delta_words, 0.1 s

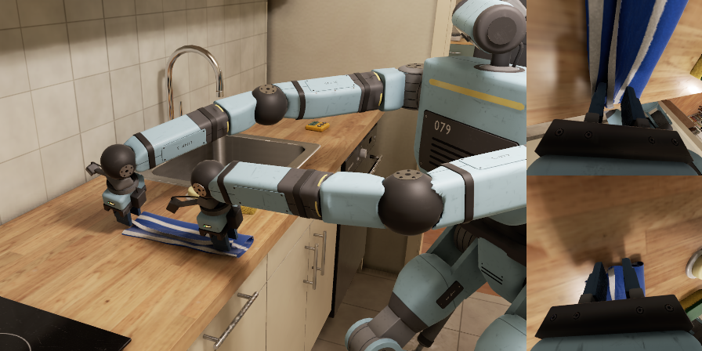R -319 543 1121, -5 92 39, 39 -34 86, 26. L -78 546 1007, 14 94 31, 39 -34 86, 27. Camera 1485, 0 37 93, 100 -1 0

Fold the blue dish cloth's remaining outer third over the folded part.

R left 3 down 1 near 6 tipnear 5 cw 1 L left 2 down 1 near 6 tipnear 4 tipleft 2
